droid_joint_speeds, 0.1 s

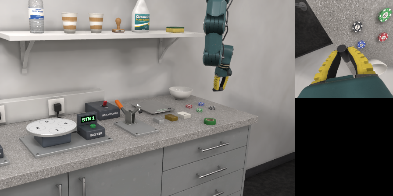R joints 50 -22 24 97 7 -91 -43, 170 -256 111, 17 -3 -98, 12 99 -1, 20. Torso joints 592. Base. Camera -1147 1212 545, 79 -56 -25, -57 -82 3

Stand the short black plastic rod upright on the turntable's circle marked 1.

[-0.29, 0.13, 0.10, -0.09, -0.29, -0.48, -0.54, 0.94, 0.000, 0.000, 0.000, 0.00]
